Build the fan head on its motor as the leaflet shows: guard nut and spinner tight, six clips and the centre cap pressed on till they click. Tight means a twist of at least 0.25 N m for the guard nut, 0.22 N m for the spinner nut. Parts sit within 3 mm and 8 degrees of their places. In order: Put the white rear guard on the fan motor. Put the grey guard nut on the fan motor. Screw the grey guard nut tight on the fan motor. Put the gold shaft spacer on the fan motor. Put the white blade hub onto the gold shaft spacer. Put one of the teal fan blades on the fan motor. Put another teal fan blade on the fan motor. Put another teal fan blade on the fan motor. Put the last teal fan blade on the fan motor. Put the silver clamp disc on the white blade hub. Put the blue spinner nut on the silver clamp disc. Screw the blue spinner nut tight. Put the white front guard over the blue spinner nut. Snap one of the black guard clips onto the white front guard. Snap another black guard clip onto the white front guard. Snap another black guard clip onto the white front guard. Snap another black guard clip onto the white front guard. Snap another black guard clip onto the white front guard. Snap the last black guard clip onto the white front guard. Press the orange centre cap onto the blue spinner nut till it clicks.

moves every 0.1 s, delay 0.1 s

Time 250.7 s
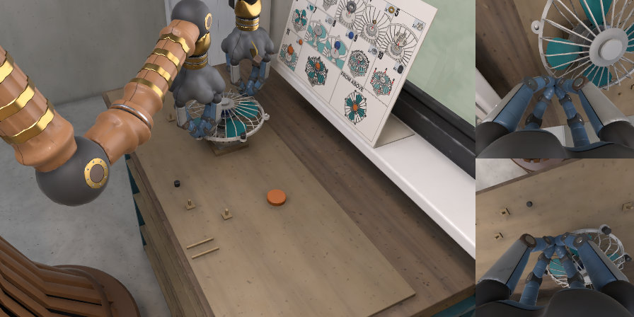C541 R478675477500600500557500582004t500488678i514499679m501512679r489500678e436624383 L508675522501600500443501418005t500512679i514501680m500488679r490501678e423556561

Rt500499499i501500499m500501499 Lt500501499i500500499m500499499r499500499
R499499500t500498499i502500499m500501499r498500499 L499499499t500501498i501500498m500498499r498500499
R498494500t500497500i503500500m500502500r497500500 L499493499t500502499i501500499m500497500r497500500
R498492499t500496500i503500500m499504500r496500500 L499491498t500505500i504500499m500494500r494500501
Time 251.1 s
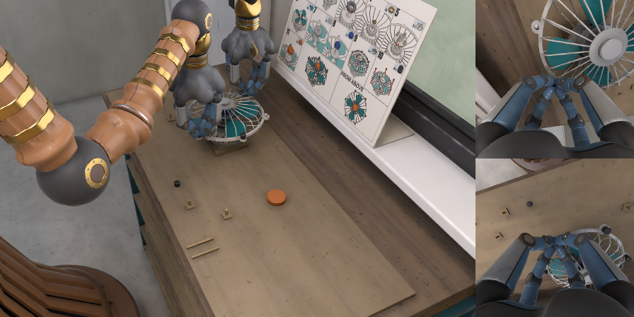C541 R478674477500600500557500582008t500486678i516499678m501514678r487500678e436624383 L508674522500600500443501418009t500514679i516501680m500486678r488500678e423556561

Rm499505500r495500500 Lr494500501
Rt500498500r496500500 Li502499500m500497501
Rm500502501r497500501
Rt500499501m500501501 L499499500
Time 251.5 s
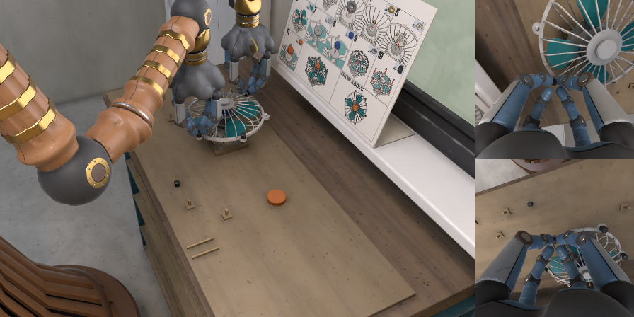C541 R477673477500600500557500582016t500482678i518499678m500518678r483500678e436624383 L508672522500600500443501418018t500519679i519501679m500481678r482500678e423555561

Rt500504501i496501501m500496501r503500501 Lt500495500i494500500m500505500r504500501
R499500499m500495500 L499500499m500506500
Rt500505500i496500500m500494500r505500500 Lt500495500i494500500m500506500r505500500
Rt500506500i494500500m500494500r505500500 Lt500495500i494500499m500507499r507500499
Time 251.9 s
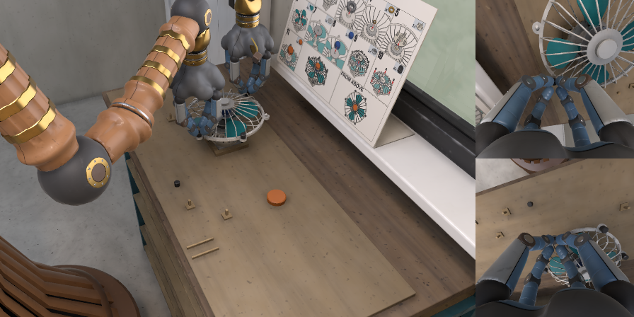C541 R477673477500600500557500582011t500485679i516500679m500515679r484500679e436624383 L508673522500600500443500418011t500515679i515500679m500485680r484500680e423555561

R499500498t500506500i494500500m500494500r505500500 L500500499t500495500i494500499m500507499r506500499
R499502499t500506500m500494500r506500500 L500501499t500495499i494500499m500507499r506500499
R499503499t500506499i493500499m500493499r506500499 L499502499t500494499i493500499r507500499
R499503499t500503498i496500498m500496498r504499498 L499503499t500496498i495500497m500506497r505500497
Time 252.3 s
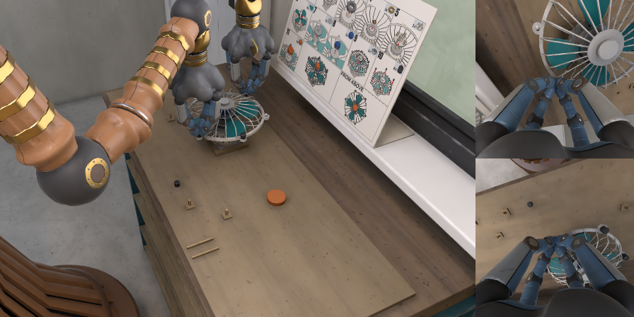C541 R477673477500600500557500582003t500489681i513500681m500512681r487500681e436624383 L508673522500600500443501418004t500512680i512500680m500489681r488500680e423555561

R499503498t500507495i489500493m500489493r510499494 L499503499t500493496i490500494m500510494r510500494
Rt500508495i489500493 Lm500510493
R499503499 L499502499
hold
Rt500507496
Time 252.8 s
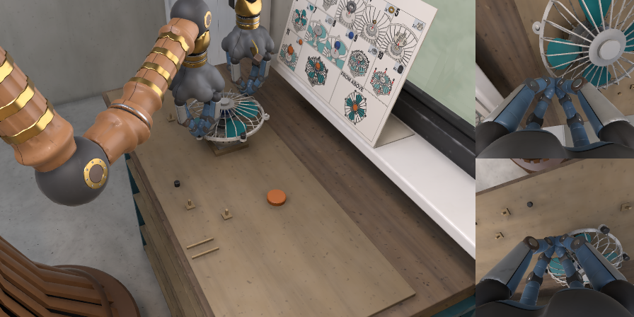C541 R477674477500600500557500582001t500490680i512500680m500511680r488500680e435624383 L508674522501600500443501418003t500511680i511500680m500489680r489500680e423556561

hold
L499502499
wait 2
R499492498499499500500t500504498i495500497m500495497r505500497 L498494498500501501500t500496498i495500497m500505497r505500497
R497483496499498500500t500500501i499500500m500499500r501500500 L495485497500502501500t500499500i499500500m500501500r501500500
R492485488500495500500t500496500i503500500m500503500r497500500e497501494 L485481492500508500500t500505499i505500499m500496499r496500499
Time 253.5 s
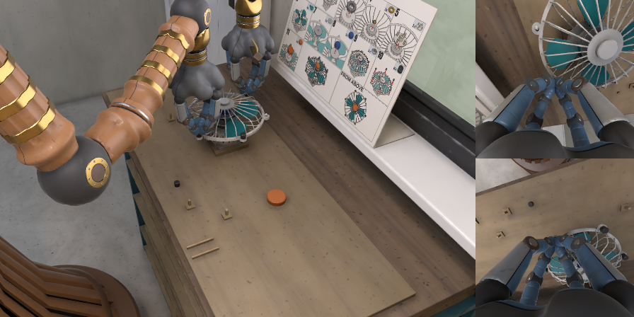C541 R477671476500600499556501583002t500490680i512500680m500511680r488501680e436624383 L508672521500600500443500418003t500511680i511500680m500489680r489500680e424555561

R486493480500493500500t500492499i507500499m500508499r492500499e484506489 L474482488500514500500t500512501i510500499m500491499r491500499
R486501480500493500500t500489500i509500499m500510499r491500499 L474487488500515500500m500491499r491500499
R489508484500493500500t500492499i508500499m500508499e474507496 L479492491500512500500t500506500
R491512486499494500500e467508502 L482495491499511501500
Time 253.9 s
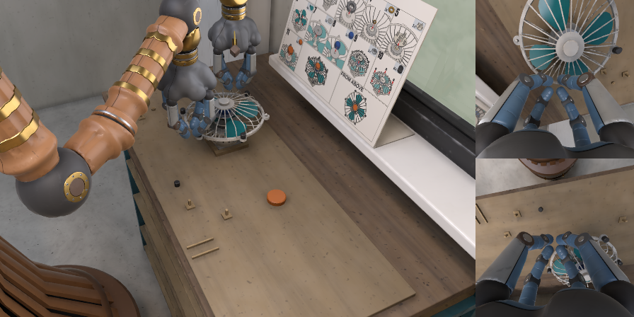C541 R473669469500600501548499588018t500481680i519500679m500518679r481500679e429626380 L499665517501600501428501430022t500522680i519500679m500481679r481500679e420549567

R491512486499494500500t500499499e460508508 L484496492500511501500
R491511486499494500500e452507515 L483496492500511500500
R491511485499494499500 L481495491500512500500
R489518485499492499500 L475496488500517501500e493499506
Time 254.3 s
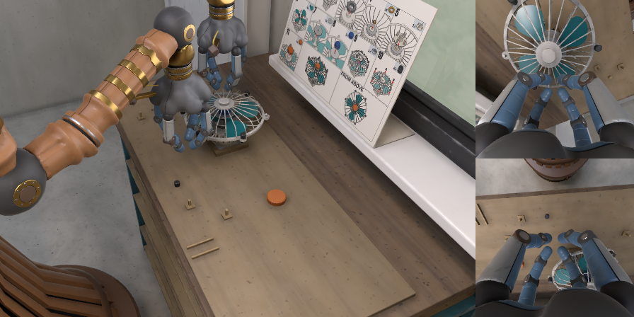C541 R469675464499600501539500592023t500478679i522500679m500521679r478500679e408630384 L491664514501600500417501443024t500522679i521500679m500479679r479500679e417547570

R488526484499490499500 L468497484500523501500e492498507
R487531483499490499500 L463500481500527500500e495493506
R491530487499492499500 L459505479500529500500e496493505
R496526492499494499500 L458511478500529501500e498499502
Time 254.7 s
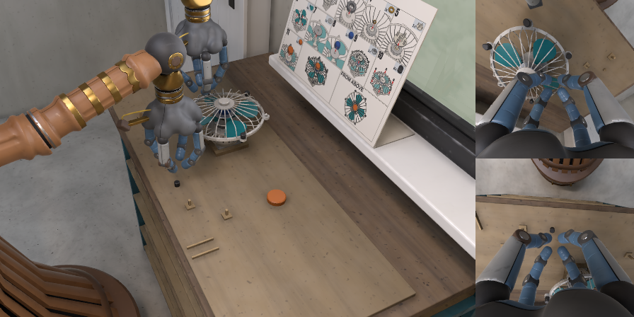C541 R464686458499600501526500597023t500478679i522500679m500521679r478500679e384629394 L477663508501600500403501477024t500522679i521500679m500479679r478500679e414544574

R499515495499497499500 L470516483500523501500
L484517490500515501500
L493510495500507501500
R499500499 L498503498
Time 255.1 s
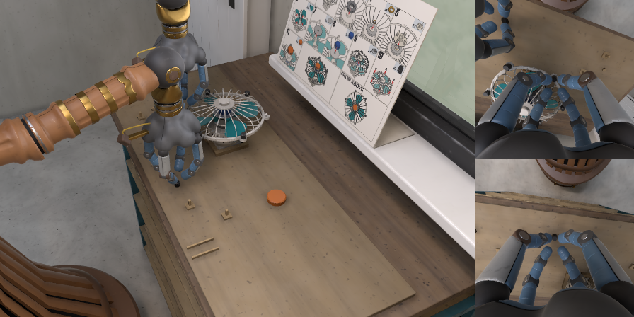C541 R464691456500600500522500598023t500478679i522500679m500521679r478500679e380628394 L466670502500600500400500507024t500522679i521500679m500479679r478500679e414545574

L499499499500500500500
L499499499
R499501499
R500507499
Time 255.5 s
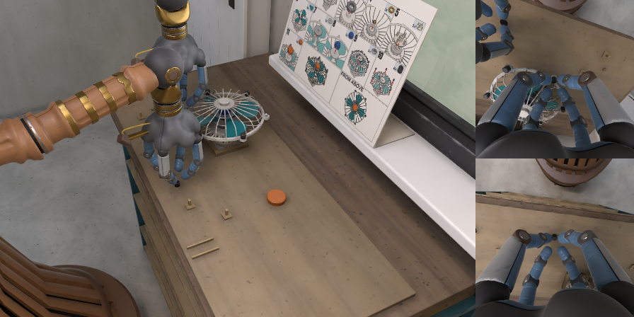C541 R464692457500600500522500597023t500478679i522500679m500521679r478500679e380628395 L465670502500600500400500508024t500522679i521500679m500479679r478500679e414545574

R501514498
R500515498
R499512498
R500506499
